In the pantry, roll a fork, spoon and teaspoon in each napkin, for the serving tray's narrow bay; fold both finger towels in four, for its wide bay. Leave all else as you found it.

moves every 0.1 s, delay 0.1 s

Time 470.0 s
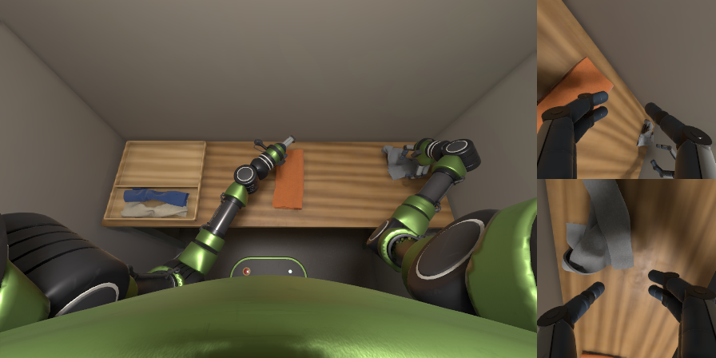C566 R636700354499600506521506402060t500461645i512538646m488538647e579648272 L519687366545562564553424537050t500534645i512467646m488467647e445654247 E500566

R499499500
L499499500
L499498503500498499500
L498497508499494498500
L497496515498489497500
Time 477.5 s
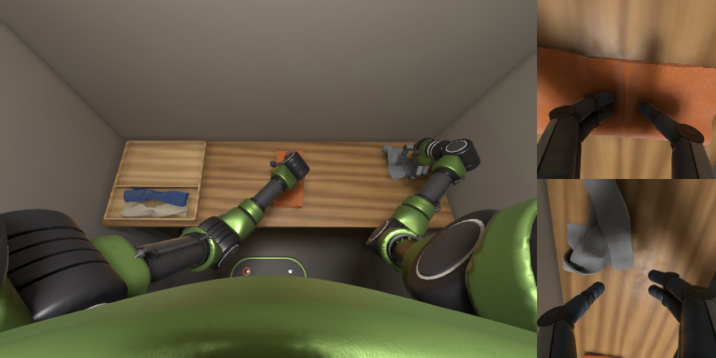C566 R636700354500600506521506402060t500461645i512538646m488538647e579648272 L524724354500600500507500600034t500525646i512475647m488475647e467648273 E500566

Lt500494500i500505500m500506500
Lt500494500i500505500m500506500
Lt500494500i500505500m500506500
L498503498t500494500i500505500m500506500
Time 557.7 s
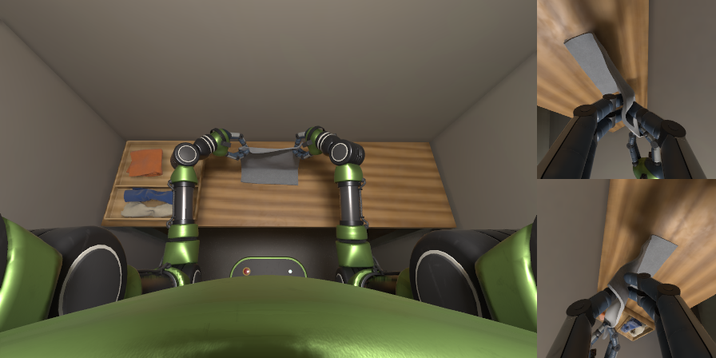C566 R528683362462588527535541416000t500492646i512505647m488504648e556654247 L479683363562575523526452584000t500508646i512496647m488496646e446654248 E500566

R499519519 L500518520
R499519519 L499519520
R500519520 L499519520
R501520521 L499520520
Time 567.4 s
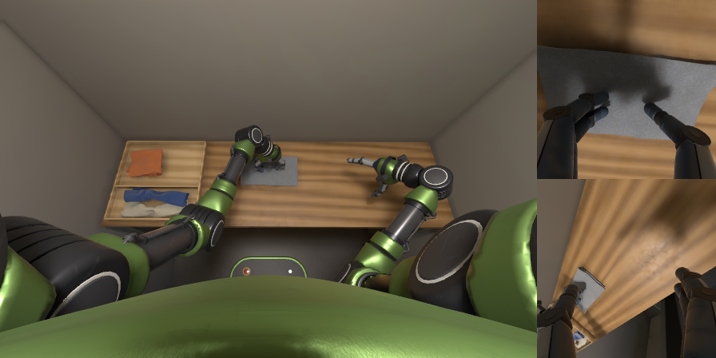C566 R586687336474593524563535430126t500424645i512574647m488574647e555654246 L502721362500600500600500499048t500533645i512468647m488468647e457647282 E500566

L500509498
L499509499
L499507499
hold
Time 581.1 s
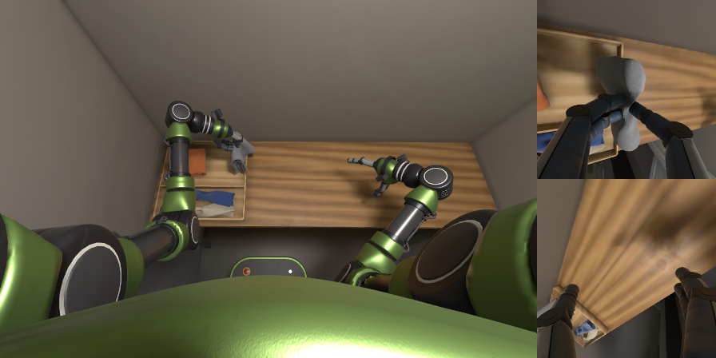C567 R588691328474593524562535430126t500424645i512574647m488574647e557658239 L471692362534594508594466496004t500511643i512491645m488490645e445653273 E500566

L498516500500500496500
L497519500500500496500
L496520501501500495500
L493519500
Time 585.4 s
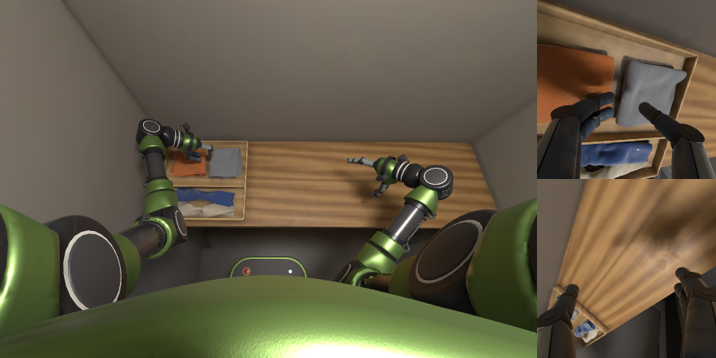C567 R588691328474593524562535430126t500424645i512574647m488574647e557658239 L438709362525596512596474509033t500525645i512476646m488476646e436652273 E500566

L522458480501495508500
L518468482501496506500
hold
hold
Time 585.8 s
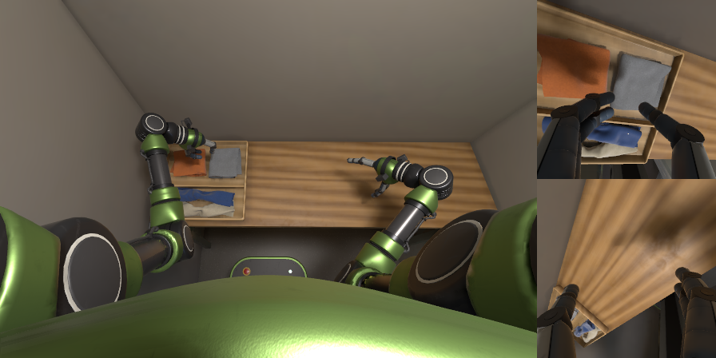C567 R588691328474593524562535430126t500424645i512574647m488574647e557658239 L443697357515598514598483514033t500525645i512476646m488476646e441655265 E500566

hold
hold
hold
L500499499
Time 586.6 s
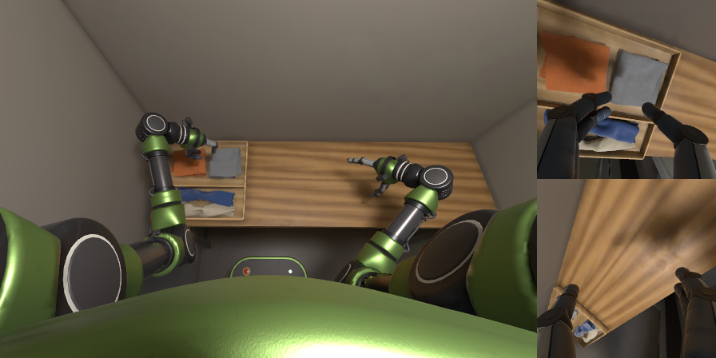C567 R588691328474593524562535430126t500424645i512574647m488574647e557658239 L444694356514598514597484516047t500533645i512469647m488469647e442655263 E500566

L488483479502484500500t500527500i500472500m500472500
L486480475502481500500t500525500i500476500m500474500
L485479474502480500500t500521500i500482500m500482500
L485479474502479500500i500488500m500488500
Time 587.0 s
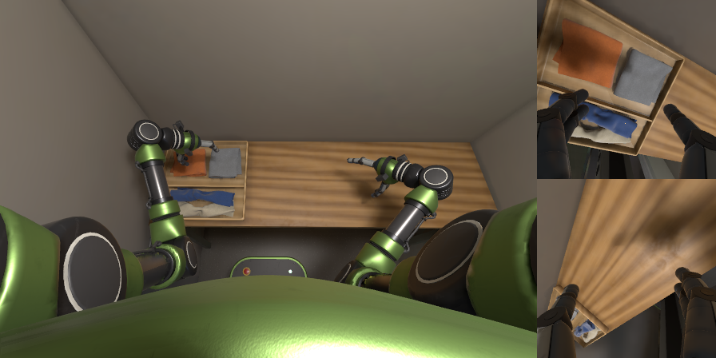C567 R588691328474593524562535430126t500424645i512574647m488574647e557658239 L440690350511598518593484532111t500565646i512437647m488436647e443657256 E500566

L485479474502479500500t500507499i500491499m500492499
L485479473502479500500t500503500
L484479473502479500500m500498500
L483480473503479499500i500499500
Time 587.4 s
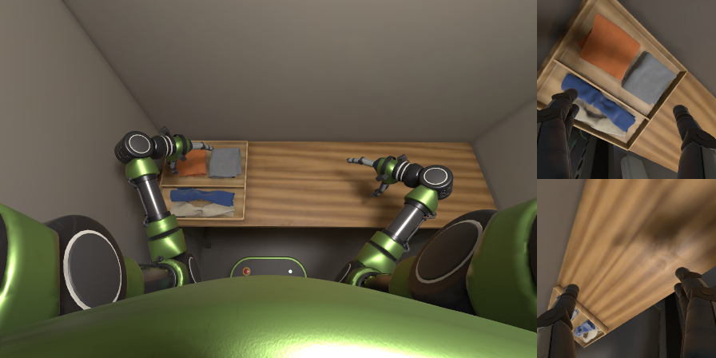C567 R588691328474593524562535430126t500424645i512574647m488574647e557658239 L435683343507597522584483552126t500575645i512427647m488426646e446658246 E500566

L482481473503480498500
L481482473503480497500
L480483473502480496500
L480482473502479496500
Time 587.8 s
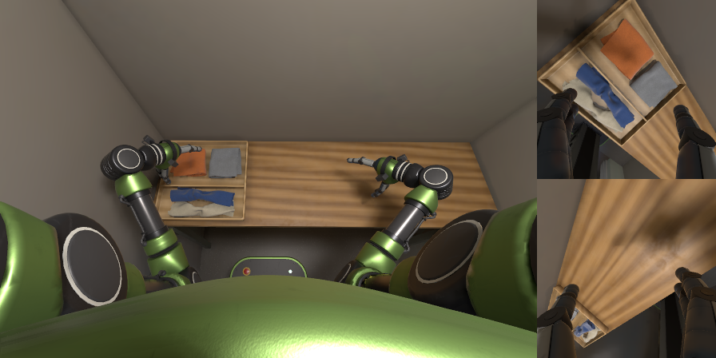C567 R588691328474593524562535430126t500424645i512574647m488574647e557658239 L430677335504596526570479568126t500575646i512426647m488426647e450658237 E500566

L480482473502479496500
L480482472502480496500
L480483473502480496500
L482485476502483497500
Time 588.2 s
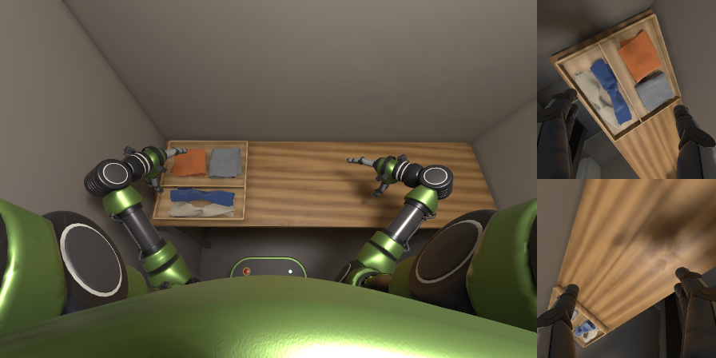C567 R588691328474593524562535430126t500424645i512574647m488574647e557658239 L423672326502596529552474581126t500575646i512426647m488426647e455657230 E500566

L486488481502486498500
L491492488501491499500
hold
L498498497
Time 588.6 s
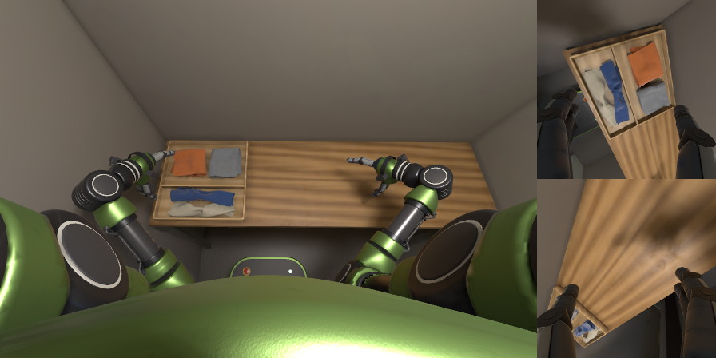C567 R588691328474593524562535430126t500424645i512574647m488574647e557658240 L419668321500595531539471588126t500575646i512426647m488426647e459657227 E500566

hold
hold
hold
hold
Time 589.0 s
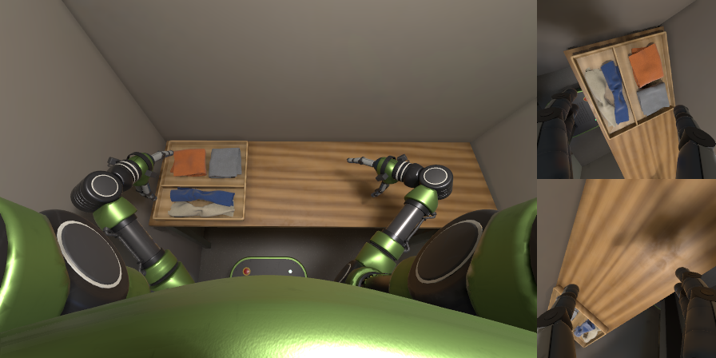C567 R588691328474593524562535430126t500424645i512574647m488574647e557658239 L419668321500595531538471588126t500575646i512426647m488426647e459656226 E500566

hold
hold
hold
hold
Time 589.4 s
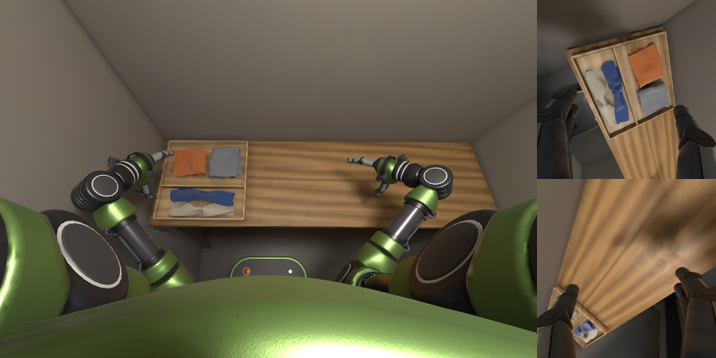C567 R588691328474593524562535430126t500424645i512574647m488574647e557658239 L419668321500595531538472588126t500575646i512426647m488426647e459656226 E500566

done
